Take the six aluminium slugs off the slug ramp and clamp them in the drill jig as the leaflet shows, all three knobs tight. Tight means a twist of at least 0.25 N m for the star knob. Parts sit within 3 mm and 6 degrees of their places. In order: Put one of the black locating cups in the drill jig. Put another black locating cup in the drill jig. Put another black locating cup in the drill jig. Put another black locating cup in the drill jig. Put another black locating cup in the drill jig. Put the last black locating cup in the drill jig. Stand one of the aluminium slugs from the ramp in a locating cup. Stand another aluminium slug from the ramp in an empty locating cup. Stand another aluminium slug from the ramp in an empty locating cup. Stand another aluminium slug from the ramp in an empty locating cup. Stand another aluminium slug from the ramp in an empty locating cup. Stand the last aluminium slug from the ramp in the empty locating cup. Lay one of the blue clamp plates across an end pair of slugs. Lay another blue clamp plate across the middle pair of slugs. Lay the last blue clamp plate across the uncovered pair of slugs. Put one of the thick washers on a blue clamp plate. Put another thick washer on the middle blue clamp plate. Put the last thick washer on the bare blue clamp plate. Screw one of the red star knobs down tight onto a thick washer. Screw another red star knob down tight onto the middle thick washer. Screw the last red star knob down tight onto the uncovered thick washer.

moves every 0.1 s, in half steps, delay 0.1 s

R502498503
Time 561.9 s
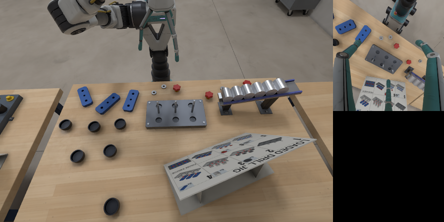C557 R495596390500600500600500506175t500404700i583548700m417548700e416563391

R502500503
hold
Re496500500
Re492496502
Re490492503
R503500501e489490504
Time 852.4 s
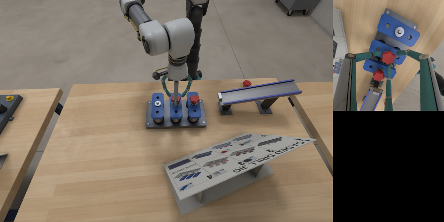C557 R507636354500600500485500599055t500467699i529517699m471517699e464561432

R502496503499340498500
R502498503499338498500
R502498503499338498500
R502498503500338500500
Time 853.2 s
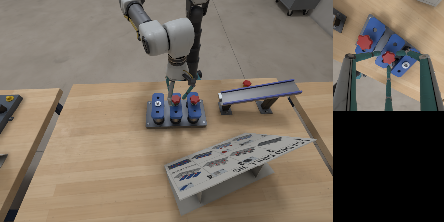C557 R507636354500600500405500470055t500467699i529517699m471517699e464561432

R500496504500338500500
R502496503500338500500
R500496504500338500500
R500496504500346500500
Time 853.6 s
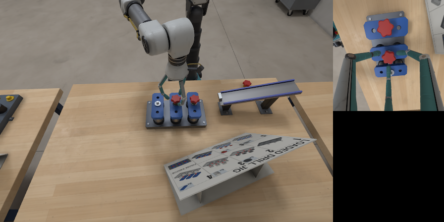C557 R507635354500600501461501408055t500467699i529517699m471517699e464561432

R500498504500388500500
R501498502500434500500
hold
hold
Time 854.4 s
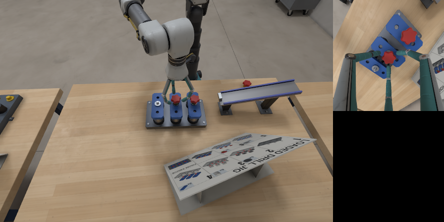C557 R507635354500600501520501402054t500467699i529517699m471517699e464560432

R502496503500538500500t500511500i491494500m510494500
R503496505500578500500t500500501i500500501m501500500
R502498503500616500500t500504498i493496498m506496498e503500498
R502498503500644500500t500513495i482491494m516489494
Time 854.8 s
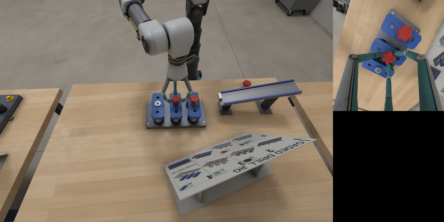C557 R507635354500600501488501401043t500473699i525513699m476515699e464561432

R502498503500656500500t500520494i474486491m526484491
R504498502498662501500
R502498503498664501500
R502498503498664501500m523485492
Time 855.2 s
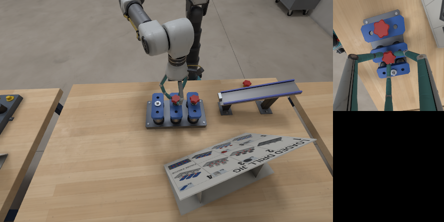C557 R507636354500600500424501435039t500475698i524512699m478514698e464560432

R501498502500664500500
R501498502500664500500
R502498503500664500500
R502498503500664500500
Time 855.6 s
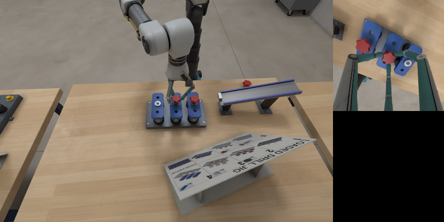C557 R507636354500600500404500527039t500475698i523512699m478513699e464561432

R502498503500664500500
R502498503500664500500
R500498504500664500500
R500498504500664500500e502498499
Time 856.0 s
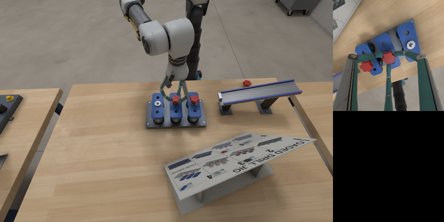C557 R508636354500600500460500591039t500475698i524512699m478513698e464562432

R500498504500664500500i475489492
R501498506501664502500
R501498506501664502500
R503498505500664500500m525487492
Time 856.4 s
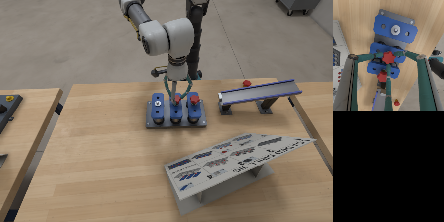C557 R508636354500600500545500589039t500475698i523512699m477513699e464561432

R503498505500664500500
R503496505500664500500
R503498505500664500500
R503498505500664500500
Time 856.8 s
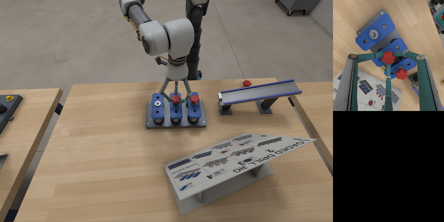C557 R508636354500600500597500523039t500475698i523513699m477513699e464562432

R503498505500664500500
R503498505500664500500
R504498502500656500500i477487492m526486491
R504498502500614500500
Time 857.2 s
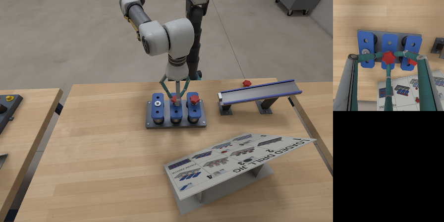C557 R508636354500600500586501448039t500475698i523513699m477514699e464562432

R504498502500568500500
hold
hold
hold
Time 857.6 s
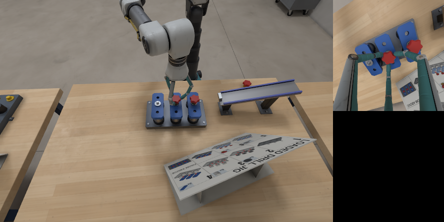C557 R508636353500600500559501419039t500475698i523512699m478513699e465562432

hold
R504498502500496500500t500513496i482490494m520490493
R504498502500490500500t500504499i494497498m507497498
R504498502500470500500t500499500i501500500m499500500
R504496502500446500500t500499500i501501500m499501500
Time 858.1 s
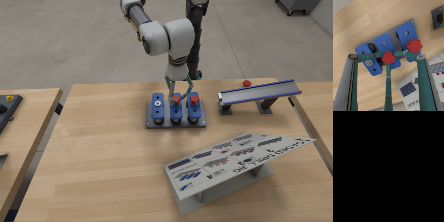C557 R508636353500600501561501421040t500474698i523513699m476513699e465562432

R504496502500410500500t500499500i502501500m499502500
R501496502500378500500t500499500i503501500m499502500
R501496502500356500500t500496500i504502500m496502500
R499496503500344500500t500494500i504502500
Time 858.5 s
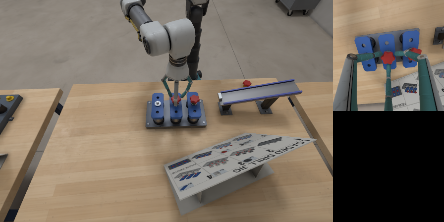C557 R508636354499600501591501458046t500471699i526514699m475515699e465562432

R500498504500340500500t500494501i503502501
R500498504500338500500t500498501
R502498503500338500500m499501501
R502496503500338500500
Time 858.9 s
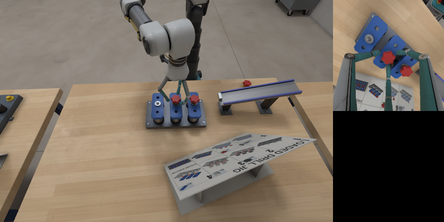C557 R508636354499600500591500540055t500465699i530516700m472516699e465562432

R502496503500340500500
R502496503500340500500
R502496503500340500500
R502496503500338500500
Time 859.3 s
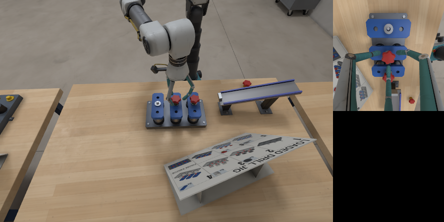C557 R508636354500600500529500596055t500466699i530516700m471517700e465562432

R502498503500338500500
R499498503500338500500
R499498503499338498500
R499496503499338498500
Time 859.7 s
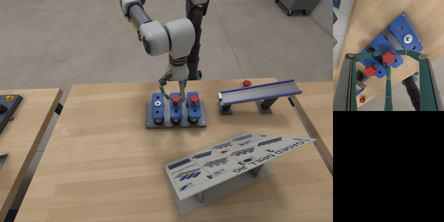C557 R508636354500600500455500589055t500466699i530516700m471517700e465562432

R502496503499338498500
R502496503500338500500
R504496502500338500500
R502498503500338500500
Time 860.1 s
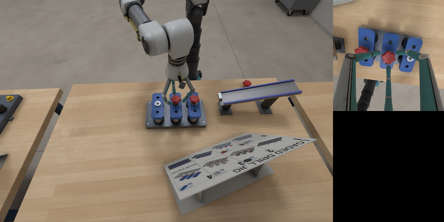C557 R507636354501600500401501512055t500466699i530516700m471517700e464561432

R502498503500340500500
R502498503500340500500
R502496503500340500500
R502496503500338500500
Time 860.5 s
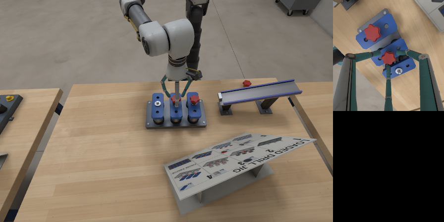C557 R507636353500600500426501433055t500466699i530516700m471517700e465561432

R502496503500338500500
R500496504500346500500
R500496504500386500500
hold
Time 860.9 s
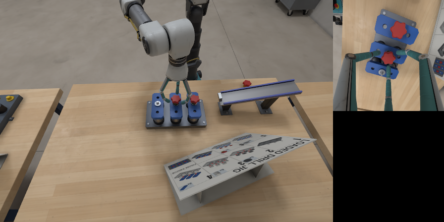C557 R508636353500600501502501400055t500466699i530516700m471517700e465561432

R502498503500472500500
hold
hold
hold
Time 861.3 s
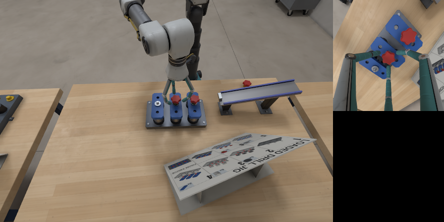C557 R508636353500600501521501402055t500466699i530516700m471517700e465561432

R501496502500516500500t500503500i497499500m503498500e505494497
R501496502500538500500t500508500i492496500m508495500
R501496502500580500500i494497500m506496500
R502496503500618500500t500506499i492496498m508495498
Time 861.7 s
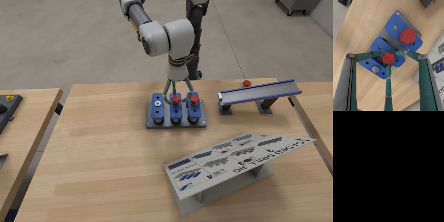C557 R508636353500600501511501401044t500472700i525514700m475514700e465560432

R502496503500644500500t500512497i484491495m516491495
R502496503498658501500t500519494i476486491m524486491
R502496503498662501500i476487491m524484490
R503496505498664501500i476488491
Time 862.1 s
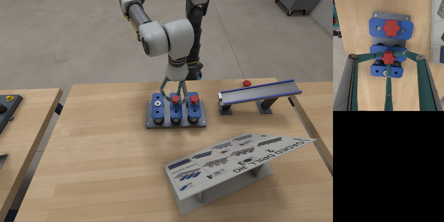C557 R507636353500600501441501420037t500475699i522512699m479514699e465560432

R502496503500664500500
R502498503500664500500i475488491
R502496503500664500500m522483491
R501496506500664500500
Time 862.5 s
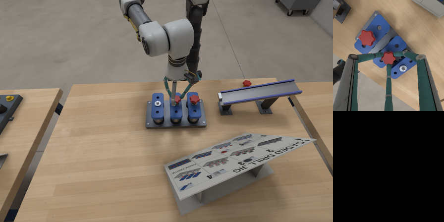C557 R507636353501600500400501494037t500475698i522512699m479514699e464561432

R500496504500664500500
R502496503500664500500
R503496505500664500500
R503496505500664500500
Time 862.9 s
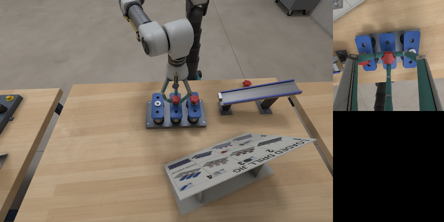C557 R507636354501600500432501573037t500475698i522512699m478513699e464561433

R503496505500664500500
R503498505500664500500
R503496505501664502500
R502496503501664502500
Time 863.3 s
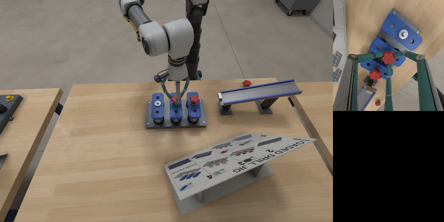C557 R508636354500600499513501599037t500475698i522512699m479513699e464562433

R502496503500664500500i476489492
R504496502500664500500
R502496503500664500500
R504496502500664500500e509496495
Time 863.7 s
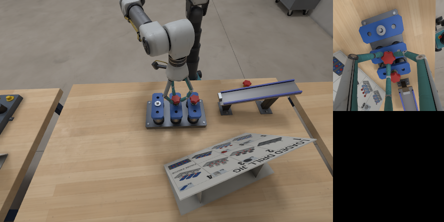C557 R508636354500600500585500553037t500475698i521512699m478513699e464562432

R504496502500664500500
R501496502500664500500
R501496502500664500500
R502494503500656500500
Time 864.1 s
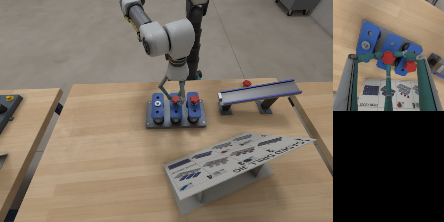C557 R508636354500600500595500469037t500475698i521512699m478513699e465562432

R502494503500614500500
R500494504500566500500
R500494504500528500500
hold
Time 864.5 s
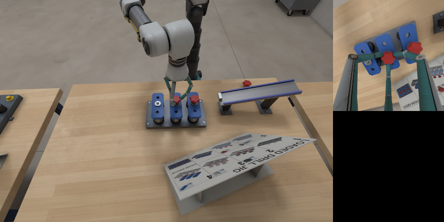C557 R508636353500600501563501422037t500475698i521512699m478513699e465562432

hold
hold
R500494504500496500500t500513496i482491494m517487494
R500494504500490500500t500505499i494497498m506496498
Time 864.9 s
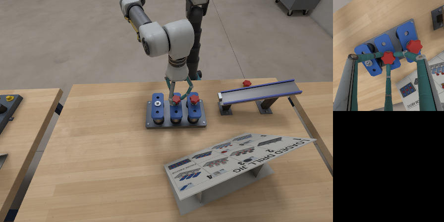C557 R508636353500600501560501420037t500475698i521512699m478513699e465562432

R500494504500472500500t500499500i501500500m499500500
R499494503498448501500t500499500i501500500m499501500
R501494502498412501500t500498500i502500500m499501500
R501496502500378500500t500498500m499501500
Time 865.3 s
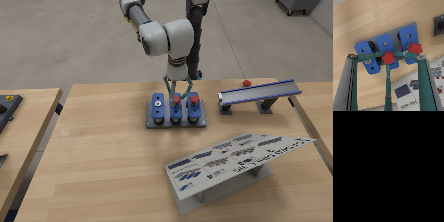C557 R508636353500600500576500436043t500473699i524515699m475514699e464562432

R501498502500356500500t500495500i505502500m496503500
R502498503500344500500t500494500i505502500m496503500
R502498503500340500500t500496501
R502496503500338500500
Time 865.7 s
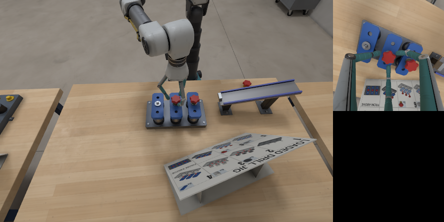C557 R508636354500600500600500509054t500466699i529517699m471517699e465562432

R502498503500338500500
R502498503500340500500
R502498503498340501500
R502498503498340501500
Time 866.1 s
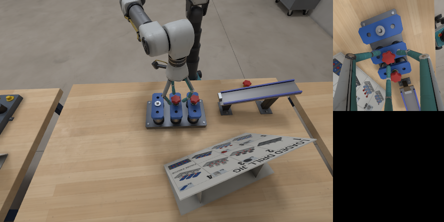C557 R508636354500600500558500582055t500466700i529517699m471517699e465561432

R502498503500338500500
R502498503500338500500
R502496503500338500500
R502496503500338500500
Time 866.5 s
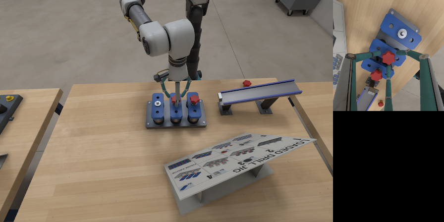C557 R507636354500600500475500597055t500466700i529517699m471517699e465561432

R502496503500340500500
R503496505500340500500
R503496505500340500500
R503496505500338500500
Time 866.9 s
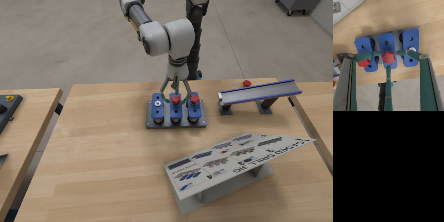C557 R507636354500600500410500544055t500466700i529517699m471517699e464561432

R500496504500338500500
R499498503500338500500
R499498503500340500500
R501498502500340500500
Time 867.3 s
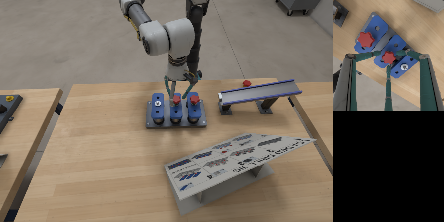C557 R507636354500600500408500460055t500466700i529517699m471517699e464561432

R502496503500340500500
R502496503500338500500
R502496503500338500500
R502496503500346500500
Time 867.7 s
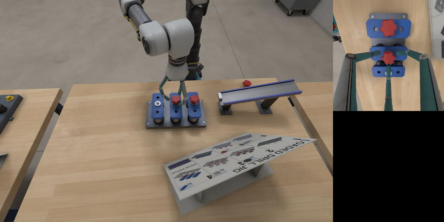C557 R508636353500600500471500404055t500466700i529517699m471517699e464561433

R502496503500386500500
hold
hold
hold
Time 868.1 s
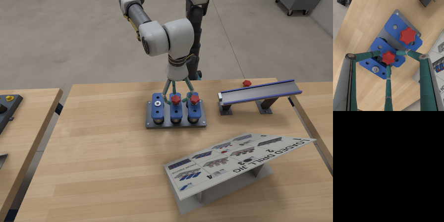C557 R508636353500600500520500402055t500466700i529517699m471517699e464561432

hold
hold
R501498502500516500500t500503500i498499500m502499500
R501498502500538500500t500509500i493496500m507496500
R501498502500580500500t500512500i490494500m510494500
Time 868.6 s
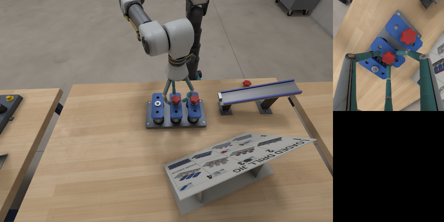C557 R508636353500600500517500402052t500468700i528516699m472516699e464561432

R502498503500616500500t500505500m504498500
R502498503500644500500t500504499i496498499m504497499
R504500502500656500500t500512496i486493495m513491495e505500497
R502500503500662500500t500520493i477488491m523485491
